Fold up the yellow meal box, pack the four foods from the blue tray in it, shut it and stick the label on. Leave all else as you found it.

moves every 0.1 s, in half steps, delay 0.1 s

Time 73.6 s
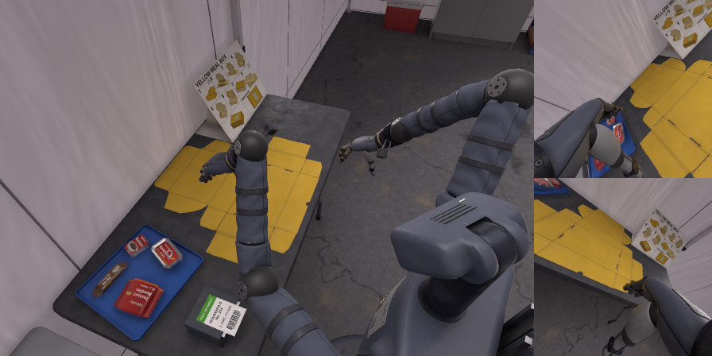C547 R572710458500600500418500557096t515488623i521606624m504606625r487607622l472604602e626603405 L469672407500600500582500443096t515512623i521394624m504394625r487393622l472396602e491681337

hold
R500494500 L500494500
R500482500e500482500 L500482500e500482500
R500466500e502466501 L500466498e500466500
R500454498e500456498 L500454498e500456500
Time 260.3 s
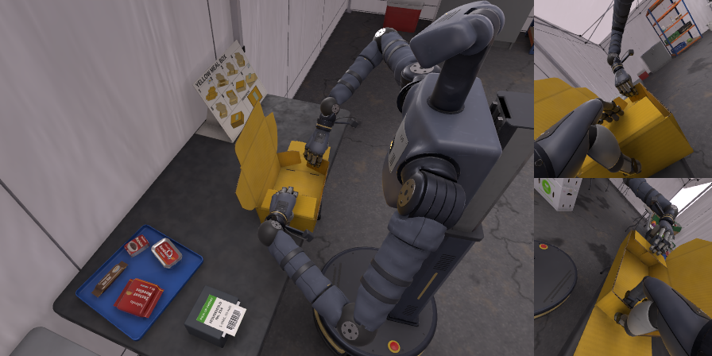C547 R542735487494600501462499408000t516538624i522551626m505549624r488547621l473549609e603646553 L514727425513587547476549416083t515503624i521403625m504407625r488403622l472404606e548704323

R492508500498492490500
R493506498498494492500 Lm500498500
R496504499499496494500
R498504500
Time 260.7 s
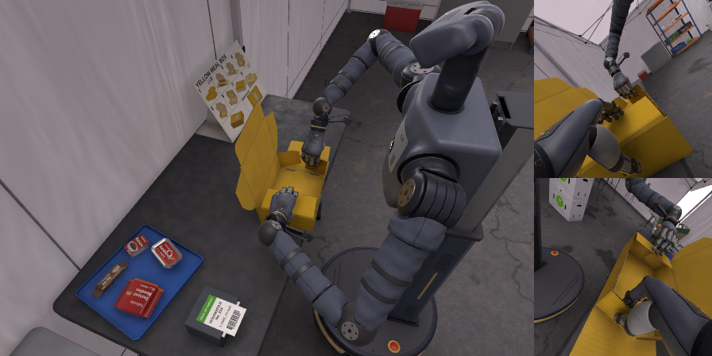C547 R541736487502600498468499405000t516538624i522551626m505549624r488547622l473549609e597647553 L514727425513587547476549416085t515503624i521403625m504403626r488403622l472404606e548704323

Ri497480490m500495498r501496498
hold
hold
L500510502492498502500t500490500i500510500m500507499r500508500l500508503
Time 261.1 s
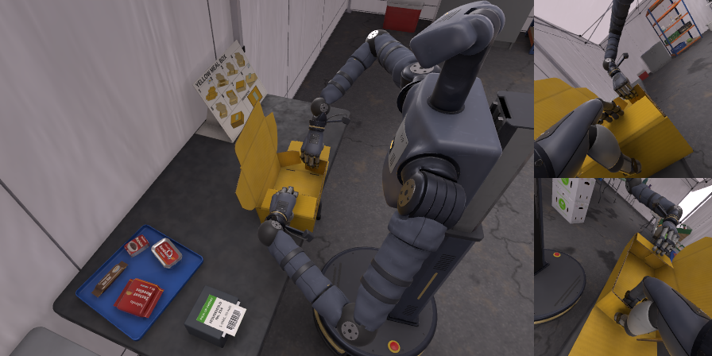C547 R541736487503600498469499405000t516538624i522551626m505549624r488547622l473549609e597647552 L514727425513587547476549416085t515503624i521403625m504403626r488403622l472404606e548704323

L503520503484496504500t500487500i500513500m500511499r500511500l500510503
L501522504479498505500i500506500m500512500r500511500l500505502
L500520500475500506500t500499500m499500500r500505500l500502500
L500518498475500506500t500494501i500505501m500501501r500502500
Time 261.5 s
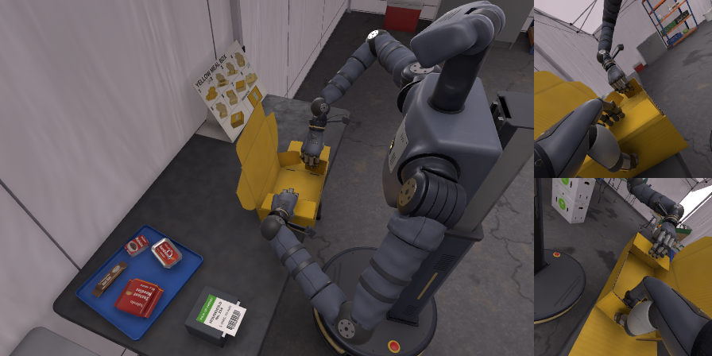C547 R541736487502600498469499405000t516538624i522551626m505549624r488547622l473549609e597647552 L514730426510593537475538411068t515493624i521411625m504409625r488414622l473413610e546703323

L500516498479500505500m500501500r500501500
Lt500493500i500507500m500504500r500501500l500501500
R500500500 L500500500500500500500i500507500l500501500
Lr500501500
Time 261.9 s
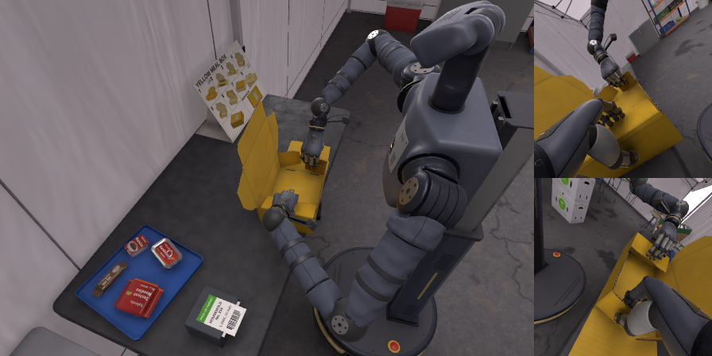C547 R541736487502600498468499405000t516538624i522551626m505549624r488547622l473549609e597647552 L514732425507596527474528408065t515489625i521411625m504409625r488414622l473414609e542701324

Lm500502500
Lt500495500
Lr500501500
hold
L498506500498500500500
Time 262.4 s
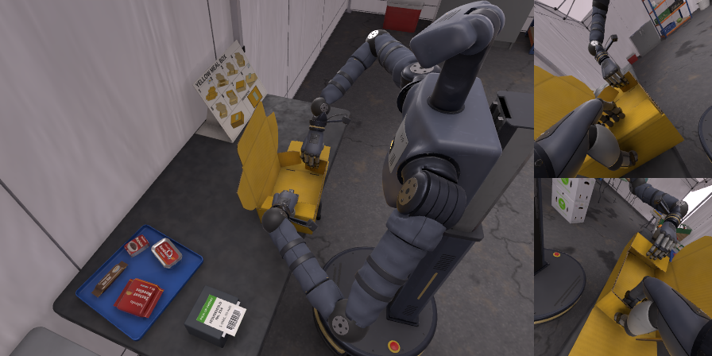C547 R541736487502600498468499405000t516538624i522551626m505549624r488547622l473549609e597647553 L514731425507596528474529408064t515490625i521412625m504410625r488415622l473415609e543701324

L498514500494500500500
L498518499490500500500
R498502500 L497520495486500503500
L496522493484500504500
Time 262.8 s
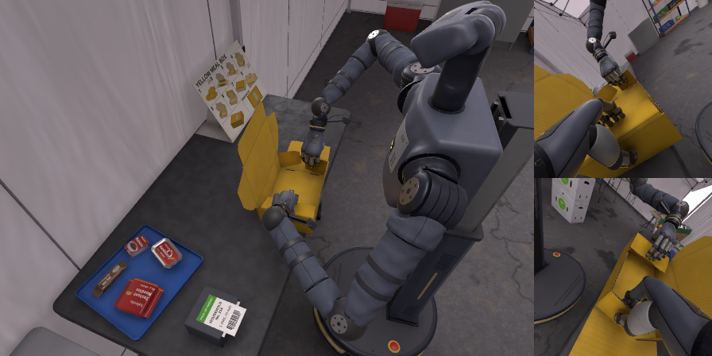C547 R541736487502600498468499405000t516538624i522551626m505549624r488547621l473549609e597647553 L514732425506597525474525407063t515488625i521412625m504409625r488415622l473415609e542701325

L496522491482500502500t500498500
L496524491484500502500r500501500
hold
hold
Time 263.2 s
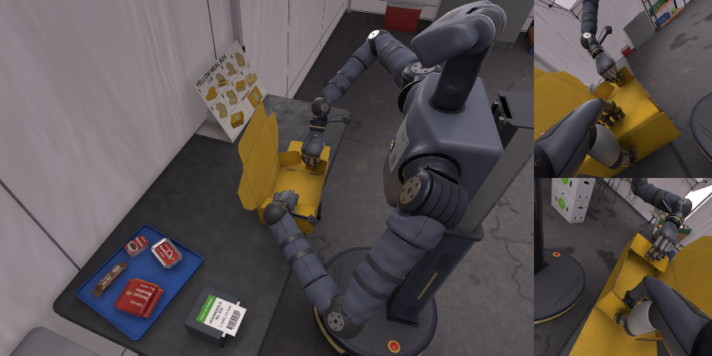C547 R541736487502600498468499405000t516538624i522551626m505549624r488547621l473549609e597647552 L514732425504598519473519406063t515487625i521410625m504408624r488413621l473415609e540700326

L498522492494500500500r500501500
Rt502528487i497479490 L499518494496500499500t500501500i500507501m500505501l500499500
L499514496t500504500i500505501m500506501l500498500
L500510498t500505500m500507501l500498500
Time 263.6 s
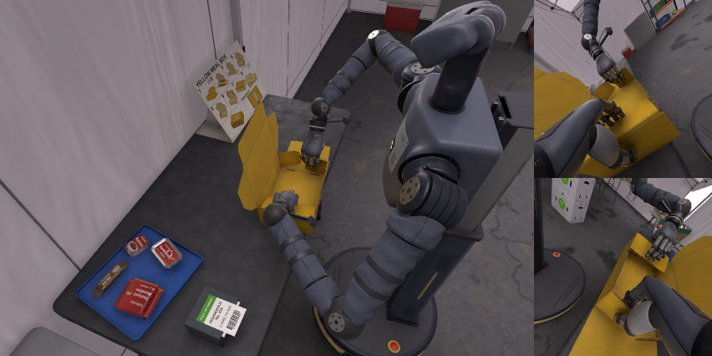C547 R541736487502600498468499405000t516538624i521551626m505549624r488547621l473549609e597647553 L514732425504598521473521406063t515487625i521410625m504408624r488413621l473414609e540701325

Lm500507501
Li500505501m500508501
Li500505500m500508500
Li500506500m500509500
Rt501521491i498484492m500497498r500497498 Lm500510500
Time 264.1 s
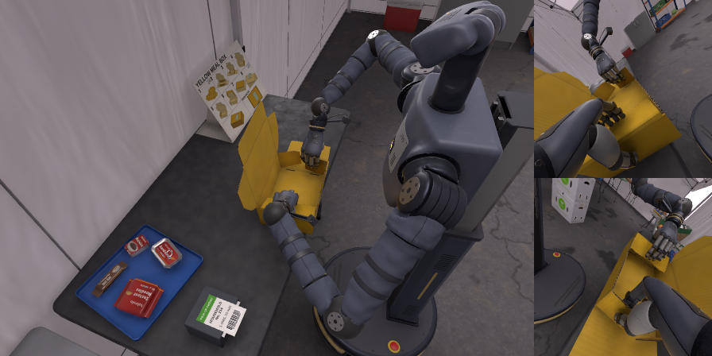C547 R541736487502600498468499405000t516538624i521551626m505549624r488547621l473549609e597647553 L514732425504598520473520406065t515491625i521412626m504410625r488414621l473412609e540701326

Rt500507498i499494498m500499500r500499499 Li499506500
Rt500499500i500501500m500501500r500501500l500501500 Lm500511500
Rt500498500i499502500m500502500r500502500l500502500 Li499506500
Rt500497500i500503500m500504500r500504500l500504500 Li500506500m500512500
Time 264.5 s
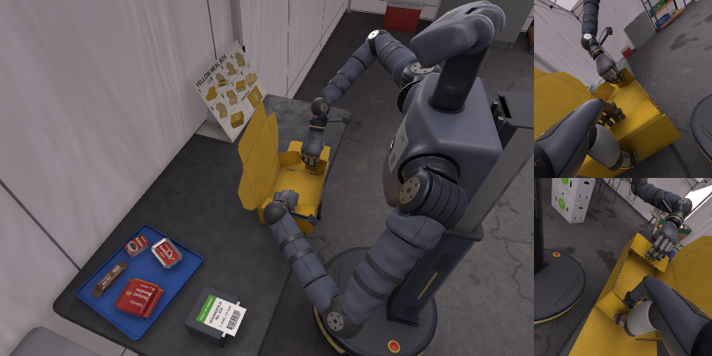C547 R541736487502600498468499405000t516536624i521551626m505550624r488547621l473549609e597647553 L514732425504598520473520406064t515491625i521414625m504411625r488414621l473412609e540701326

Rt500497499i500506501m500505500r500505500l499505500
Rt499489500i501519499m500514501r500515501l500515501 Lm500512499
Rt499479499i501530498m500519501r500524501l500523501
Rt499474500i500528498m500521501r500526501l501525501
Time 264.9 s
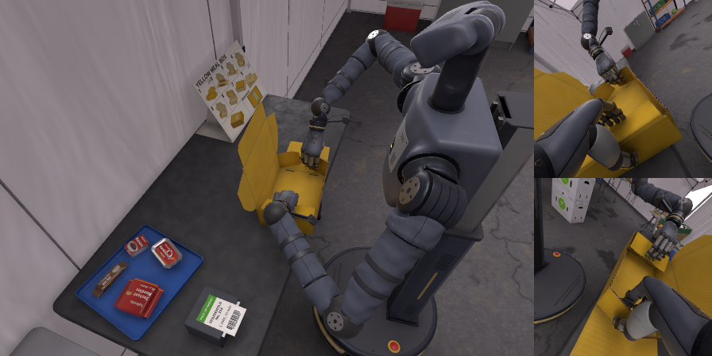C547 R541737487502600498468499405017t516528624i521560627m505560625r488558622l472560610e597647552 L514732425504598519473520406061t515492625i521417625m504415625r488414621l473412609e540701326

Rt499483500i499520499m500520500l500520500
Rt500494500i499508500m500514500r500511499l501512499 Li500501500m500508499
Ri500502500r500507499l500507499 Li500500501m500507499
Rt500501500l500504499
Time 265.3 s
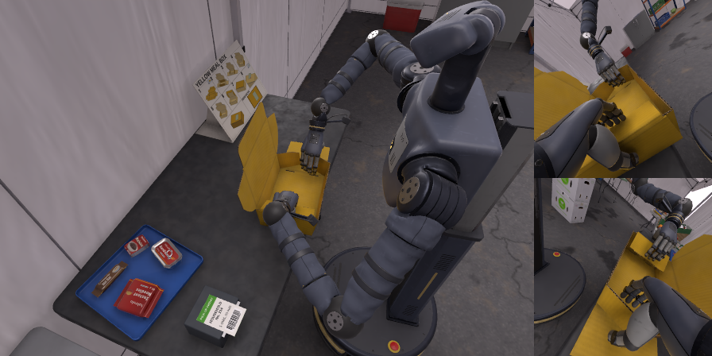C547 R541736487502600498468499405060t515508624i521585625m504583625r488581622l473584610e597647552 L514733425504598519473519406061t515493625i521418625m504416625r488414621l473412609e540701326

Rr500503500 Lt500498499i500499500
Li500499500
Li500498500m500506500
R498500500 Lt500498500
R490500502500496502500
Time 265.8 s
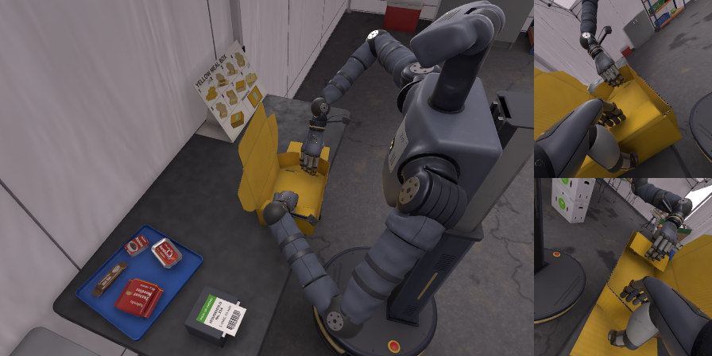C547 R541736487502600498468499405061t515509624i521584625m504584625r488585622l472587609e597647552 L514733425504598519473519406062t515492624i521416626m504416625r488414621l473412609e540701326

R483498504500494506500 Li501499500
R475498508500490510500
R468496512501488512500 Lt500498501m500506500
R464496513500486515500
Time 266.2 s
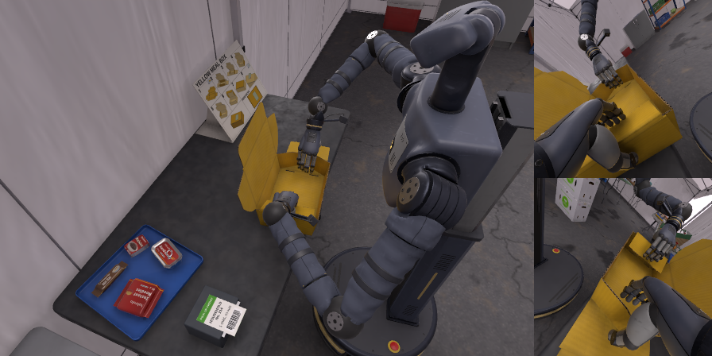C547 R536736488497600499474498403061t515509624i521584625m504584625r488585622l472587609e596647552 L514733425504598519473519406062t515492624i522415626m504416625r488414621l473412609e540701326

R462496514500484516500 Lm500505500
R462496514500484516500
R460494514500484516500 Li499500500
R462496514502484516500
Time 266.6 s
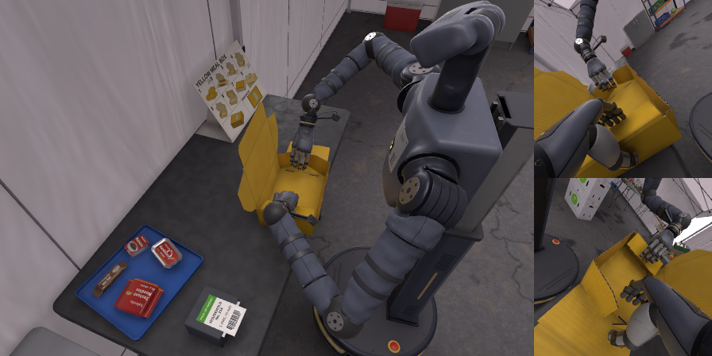C547 R527735492483599497488495401061t515509624i521584625m504584625r488585622l472587609e594649552 L514733425504598519473519406062t515492625i521415626m504415625r488414621l473412609e540701326

R467498515501486514500
R474498511501490512500
R479498507500492508500 Lm500505500
R489500505499496504500
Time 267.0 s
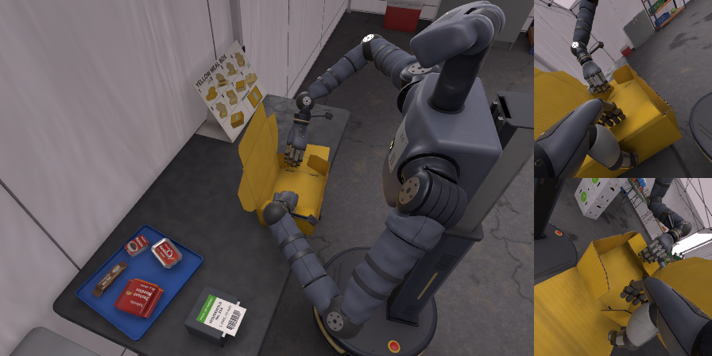C547 R521734494475597496496495400061t515509624i521584625m504584625r488585622l472587609e592650551 L514733425504598519473519406062t515492625i521414626m504415625r488414621l473412609e540701326

R496500501 Lm501504500
Lt499498500
hold
Rt500505500i500495500m500496500r500496500l500495500 Lm500503500r500503500l500503500
Rt500506500i500494500m500495500r500495500l500494500 Lt500495500i500502500r500506500l500505500
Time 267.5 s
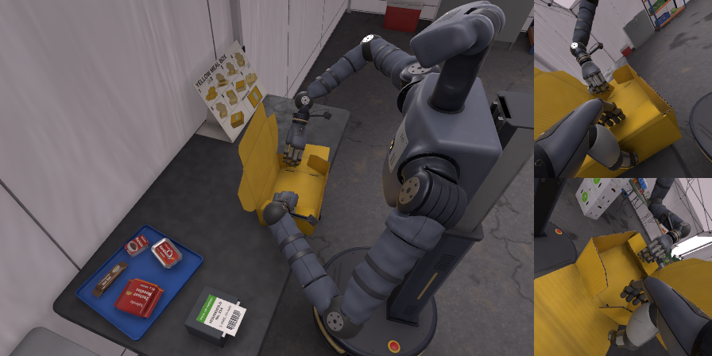C547 R520734494474597496497495400060t515509624i521584625m504584625r488585622l472587609e592651551 L514733425504598519473519406062t515492625i521414626m504415625r488414621l473412609e540701326

Rt500506500i500494500m500495500r500495500l500495500 Lt500494500i500503500
Rt500505500i500495500m499495500r500495500l500495500 Lm500503500
Rt500504500i500495500m499495500r500495500l500495500
Rt500504500i500496500m500495500r500495500l500495500 Lt500496500i500502500m500502500
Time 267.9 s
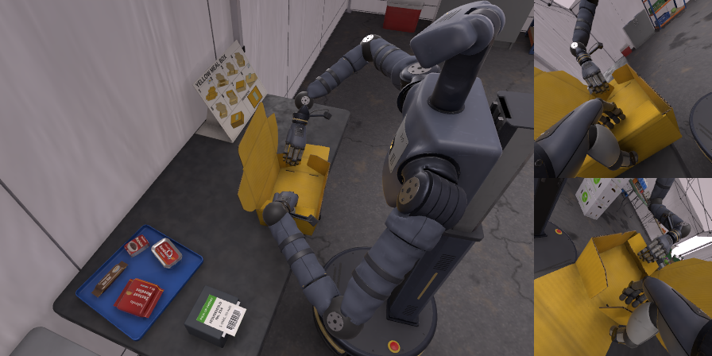C547 R520734494474597496497495400047t515516624i521577625m504578625r488578622l473579609e592651551 L514733425504598519473519405061t515490625i521415626m504414625r488419621l473417609e540701326

Rt500504500i500496500m500495500r500495500l500495500 Lt500497500i500501500
Ri500496500m500495500r500495500l500495500 Lt500498500
Rt500504500i500496500m500495500r500495500l500495500
Rt500504500i500496500m500495500r500495500l500495500
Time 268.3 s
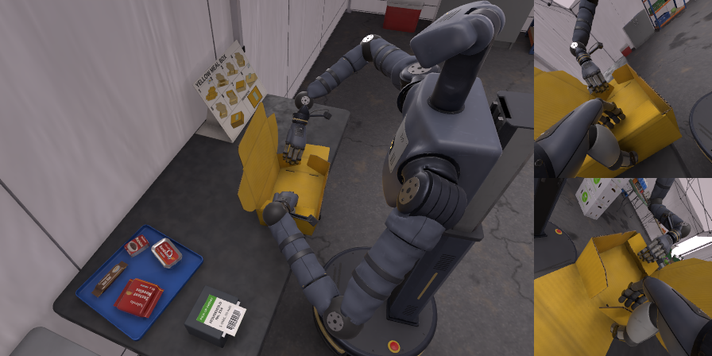C547 R520734494474597496497495400037t515520624i521572625m504572625r488572622l473573609e592651551 L514733425504598518473519405061t515491625i521414626m504414625r488419621l473417609e540701326

Rt500504500i500496500m500495500r500495500l500495500
Rt500504500i500496500m500495500r500495500l500495500
Rt500504500i500496500m500495500r500495500l500495500
Rt500504500i500496500m500495500r500495500l500495500
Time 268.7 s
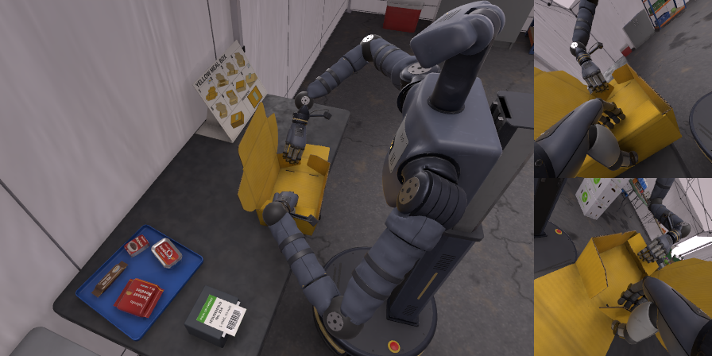C547 R520734494474597496497495400027t515525624i521567625m504565625r488566622l473567609e592651551 L514733425504598518473519405061t515491625i521414626m504414625r488419621l473417609e540701326

Rt500504500i500496500m500495500r500495500l500495500
Rt500504500i500496500m500495500r500495500l500495500
Rt500504500i500496500m500495500r500495500l500495500
Rt500504500i500496500m500495500r500495500l500495500
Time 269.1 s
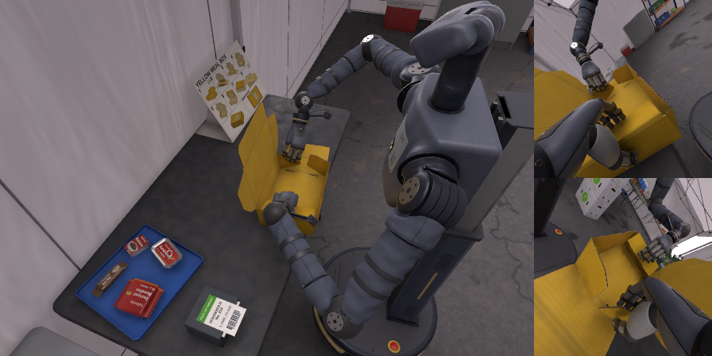C547 R520734494474597496497495400017t515529624i521562625m504559626r488560622l473560609e592651551 L514733425504598518473519405061t515491625i521414626m504414625r488419621l473417609e540701326

Rt500504500i500496500m500494500r500495500l500495500
Rt499505500i500496500m500494500r500495500l500495500
Rt499505500i500496500m500495500r500495500
Rt500505500i500496500
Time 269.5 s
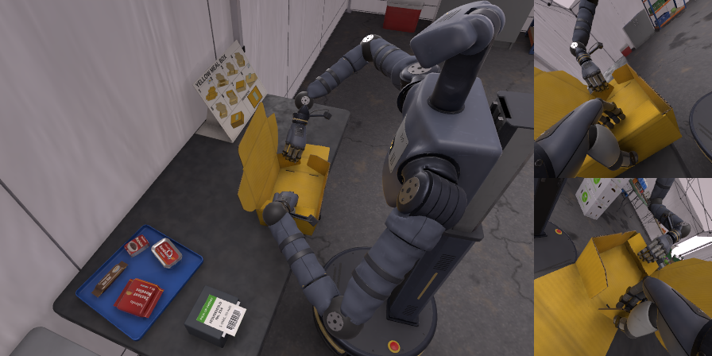C547 R520734494474597496497495400006t515534624i521557625m504552626r488554622l472555609e592651551 L514733425504598518473519405061t515491625i521414626m504414625r488419621l473417609e540701326

Rt500500499i500495500r500499499l501500500
Rt500500499i500495500m500499499
Rt501508498i500498499m500497498r500498499l500499500
Rt502522493i499493496m501494497r500498499 L500506498
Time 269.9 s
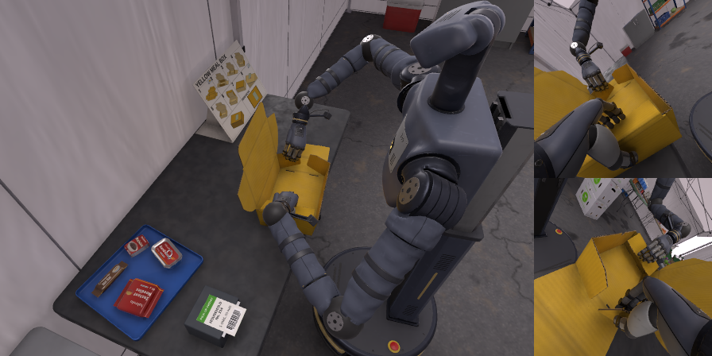C547 R520734494474597496497495400003t515533624i521552625m504551626r487553622l473554609e592651551 L514733425504598518473519405061t515491625i521414626m504414625r488419621l473417609e540701326

Rt504532487i499489494m501491496r501496498l500498499
Rt504532485i499488493m501489494r501494498l501497499
Rt503530486m501488494r501494497
Ri498487494
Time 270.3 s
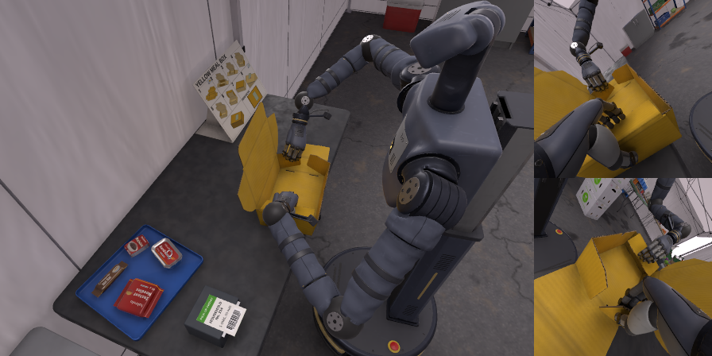C547 R520734494474597496498495400000t515539624i522550624m504552626r488553622l473554609e592651551 L514733425504598518473519405061t515491625i521414626m504414625r488419621l473417609e540701326

hold
R500502502500502502500r501495498l501497499
R502504501501504504500e502492501
R504506501503506505500e507492502
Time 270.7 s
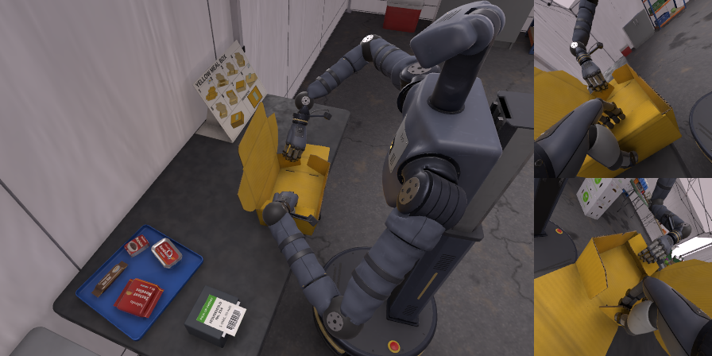C547 R520734494473596496498495400000t515539624i520551624m506552626r488553622l473553609e592651551 L514733425504598518473519405061t515490625i521414626m504414625r488419621l473417609e540701326

R504508501503508505500
R506510499502508508500m499488493l502497499
R510512498502508508500 Lt500499500
R510514498504508507500
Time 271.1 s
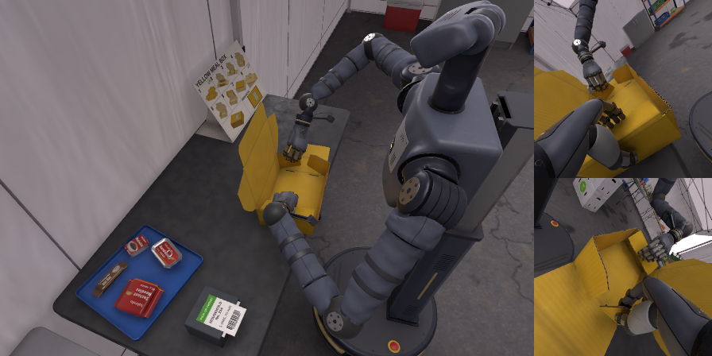C547 R520734493468595499493497400000t515539624i520550624m509551626r488553622l473553609e593650552 L514733425504598518473519405061t515490625i521414626m504414625r488419621l473417609e540700326

R512516497504508507500t504529486i499488494m496487493l502498499 Li500501500
R512518497502508508500
R512520497502508508500
R512522497502506508500t506530485
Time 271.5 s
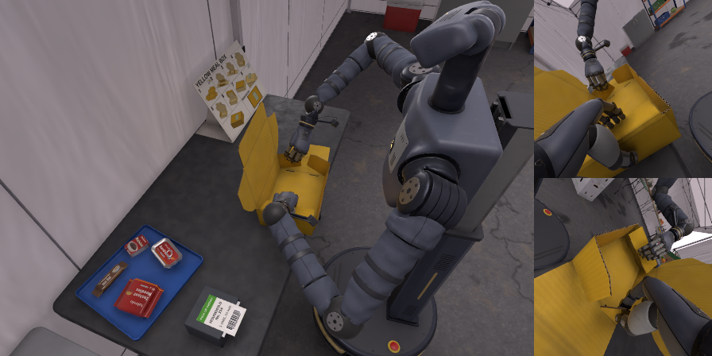C547 R521735492461592504488499401000t513538624i518549623m508550625r488552622l474552609e596649552 L514733424504598518473518405061t515490625i521414626m504414625r488419621l473417609e540700326

R505514497502506508500 Ll500501500
R504510499501506506500t507531485r500497499l499500500
R502508500499506504500 Lt500500499
Lt500501500
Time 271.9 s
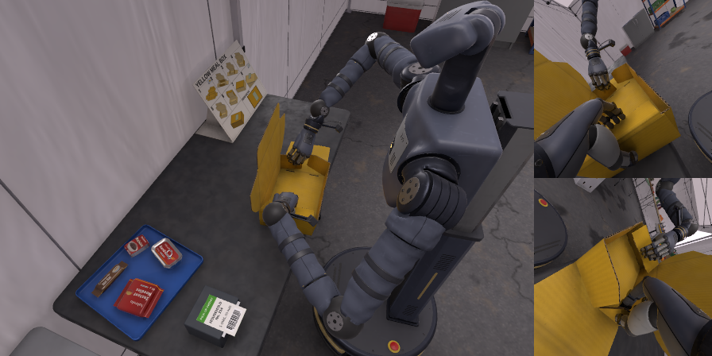C547 R523737491456590507485500401000t514537624i518549623m507550625r488552621l474552609e597649552 L514733424504598518473518405061t515490625i521414626m504415625r488419621l473418609e540701326

R500506502500502500500
hold
Lt500501500m500499500r500495500l500495500
L500502500t500497500i500499500m500500501r500503500l500502500
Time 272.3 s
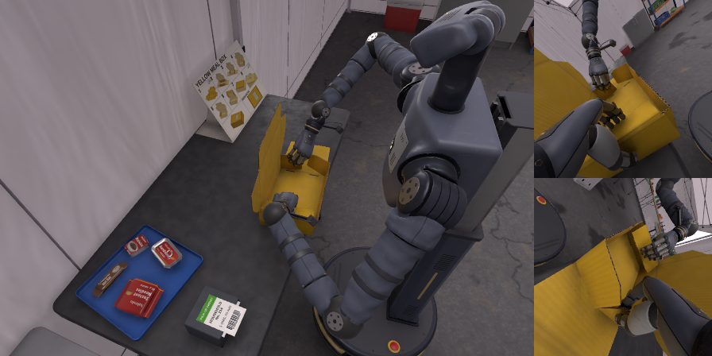C547 R523737491456589507485500401000t514537624i518549623m507550625r488552621l474553609e597649552 L514733424504598518473518405062t515491625i521414626m504415625r488419621l472417610e540701326

L498506499t500495500m500500501r500501500l500501500
L497512495498500499500i500502500m500502500l500502500
Rt508531485m498487492l498499500 L497514495494500500500t501494500i500504500
L496514493492500502500
Ri502488494m499488493 L496512493490500502500t500496500i500505500m500504500l500501500
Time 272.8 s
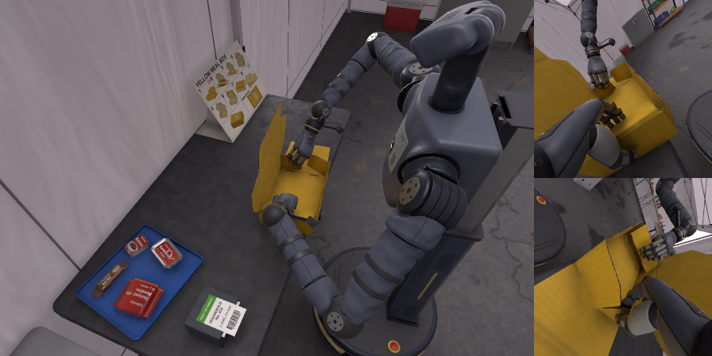C547 R523737491456589507485500401000t514538624i518549623m507550625r488552621l474553609e597649552 L514735424505599516473517405058t515487625i521414625m504414625r488419621l472418610e540700326

Ri502487494m501491496l499498500 L496512493488500503500m500505500
Ri500489494m502494497 L496512493i500506500m500506500
Ri496496498m503495498
Ri496494497m501492496l500497499
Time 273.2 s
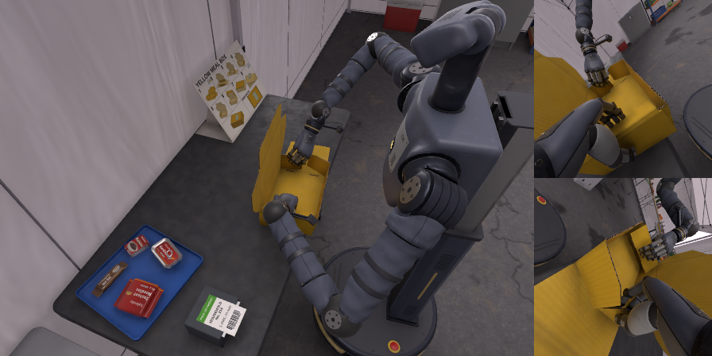C547 R523737491455589507485500401000t514537624i524549623m503551626r487552621l473552609e597649552 L513735423503599512473513405055t515484625i521414625m504413625r488418621l472419610e539700326

Ri499488495m501490495
R497506505t508529486i499487494m501489494
hold
R496504509499500494500m502491495
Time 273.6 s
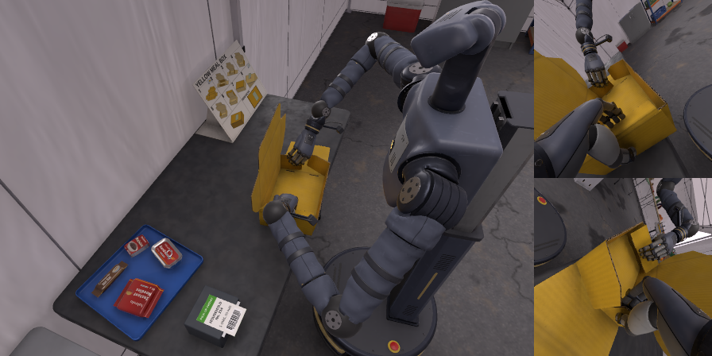C547 R523737491456589507485500401000t514539624i521551624m502552626r487553622l472552609e597649552 L513735423503599513473513405055t515484625i521414625m504413625r488418621l472419610e539700326

R492502510498496490500i497490495
R493500512495494489500e489498499
R493500512495494489500
R491498513497494488500t509529486i498488494
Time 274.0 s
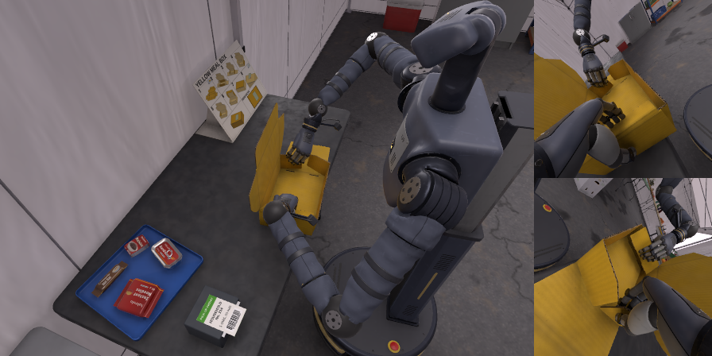C547 R523736492460591504489499401000t514539624i521550624m502552626r487552622l472552609e596649552 L513735423503599513473513405055t515484625i521414625m504413625r488418621l472419610e539700326

R491500513495494489500
R494502508496496493500
R495504505i501487493m502490495
hold
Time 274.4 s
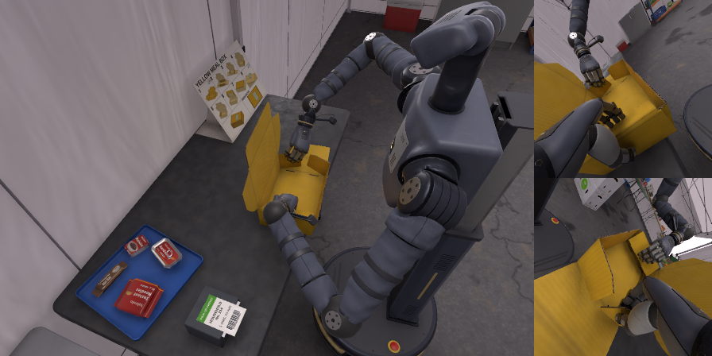C547 R522735493466594499496498400000t514539624i518550624m502551626r487552622l472552609e594649552 L513735423503599513473513405055t515484625i521414625m504413625r488418621l472419610e539700326

hold
R498502500500500500500
hold
R498502500
